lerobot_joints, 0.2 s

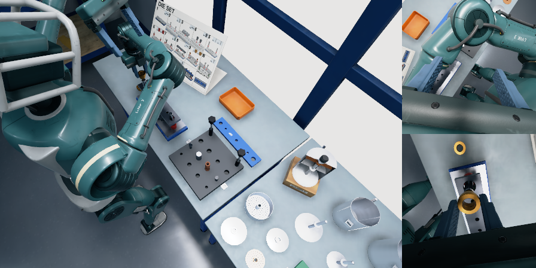R joints 110 -16 -107 73 -64 75 -1, 380 166 1039, 0 1 -100, 99 -11 0, 34. L joints 125 22 -60 100 123 -91 -157, 285 -28 1376, 15 -50 -85, -96 -28 0, 82. Torso joints 441. Base. Camera 74 -529 1808, 33 34 -88, 73 -68 1
{"right_j1.pos": 110.2, "right_j2.pos": -16.1, "right_j3.pos": -106.5, "right_j4.pos": 73.0, "right_j5.pos": -64.1, "right_j6.pos": 75.2, "right_j7.pos": -0.6, "right_grip.pos": 31, "left_j1.pos": 125.0, "left_j2.pos": 22.0, "left_j3.pos": -60.1, "left_j4.pos": 99.9, "left_j5.pos": 122.7, "left_j6.pos": -90.7, "left_j7.pos": -157.3, "left_grip.pos": 74, "t1.pos": 441.4, "forward.pos": 0.0, "left.pos": 0.0, "turn_left.pos": 0.0}

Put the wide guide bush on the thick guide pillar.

{"right_j1.pos": 109.9, "right_j2.pos": -16.2, "right_j3.pos": -106.8, "right_j4.pos": 73.1, "right_j5.pos": -64.4, "right_j6.pos": 74.9, "right_j7.pos": -0.6, "right_grip.pos": 0, "left_j1.pos": 125.0, "left_j2.pos": 22.0, "left_j3.pos": -60.1, "left_j4.pos": 99.9, "left_j5.pos": 122.7, "left_j6.pos": -90.7, "left_j7.pos": -157.3, "left_grip.pos": 74, "t1.pos": 441.4, "forward.pos": -0.1, "left.pos": -0.1, "turn_left.pos": 0.0}
